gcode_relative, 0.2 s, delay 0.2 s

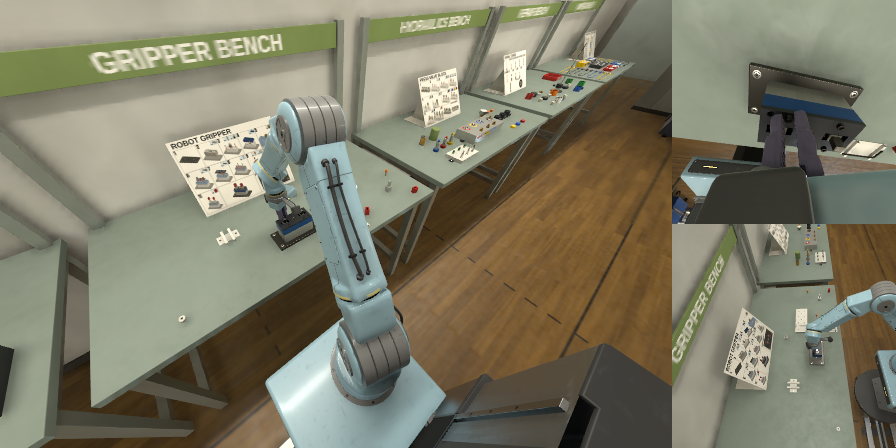R 569 -67 97, -1 0 -100, 41 -91 0, 11. Base. Camera 2 135 664, 54 -43 -73, -62 -78 0

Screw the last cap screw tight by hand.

G91 G1 X1.8 Y0.1 Z-0.1 A0.0 B0.0 C-24.9 S0.1
